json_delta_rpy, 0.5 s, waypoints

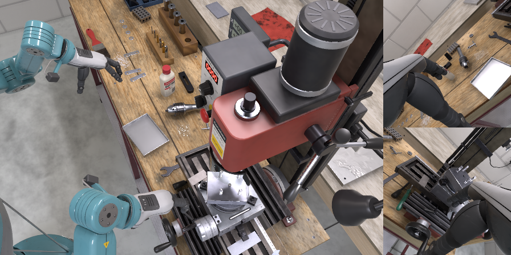R 529 -214 206, 2 2 -100, 100 -4 2, 96, tips 15 -12 123, 21 106 124, 4 106 125. L 524 219 218, 0 0 -100, -100 0 0, 96, tips 15 12 123, 21 -106 124, 4 -106 125. Camera 476 -482 968, 25 50 -83, 90 -43 1

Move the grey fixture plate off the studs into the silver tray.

{"right": {"position": {"x": 36.3, "y": 4.6, "z": 23.9}, "rotation": {"roll": 16.7, "pitch": -8.3, "yaw": -29.9}}, "left": {"position": {"x": -0.1, "y": 0.0, "z": -0.1}}}
